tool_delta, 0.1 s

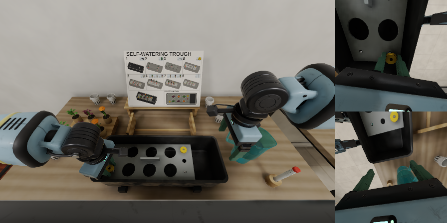R 203 367 214, 0 100 0, 0 0 100, 99. L -220 484 167, -1 100 0, -20 0 -98, 28. Base. Head 0 46. Camera 1408, 0 72 70, 100 0 0

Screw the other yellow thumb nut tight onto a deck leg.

R500500500 L500500507500500500472 B500500500
